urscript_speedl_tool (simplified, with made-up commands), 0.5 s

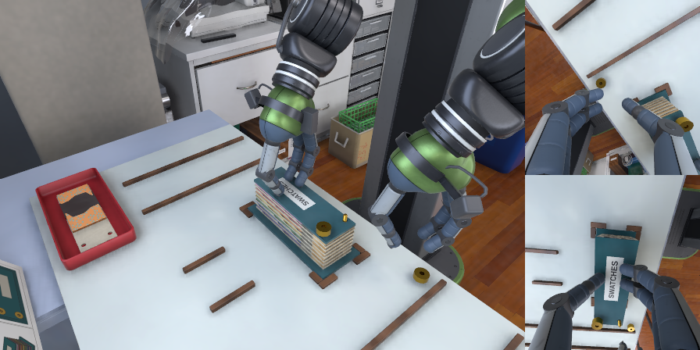R 27 348 450, 0 100 0, 69 0 72, 20, tips 0 -19 146, 12 18 147, -12 17 146. L 182 354 332, 3 100 -1, -100 3 -1, 26, tips 0 22 146, 12 -21 147, -12 -21 147. Base. Camera 446, -2 60 80, 100 3 0

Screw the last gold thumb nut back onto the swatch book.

right: speedl(in_tool([0.000, 0.000, 0.000, 0.00, 0.00, 0.00]), a=5)
right: rq_move(215)
right: set_thumb([0.000, 0.000, 0.000])
right: set_index([0.000, 0.000, 0.000])
right: set_middle([0.000, 0.000, 0.000])
left: speedl(in_tool([-0.008, 0.037, -0.033, 0.00, 0.02, 0.70]), a=5)
left: rq_move(203)
left: set_thumb([0.000, 0.000, 0.000])
left: set_index([0.000, 0.000, 0.000])
left: set_middle([0.000, 0.000, 0.000])
set_base([0.000, 0.000, 0.000])
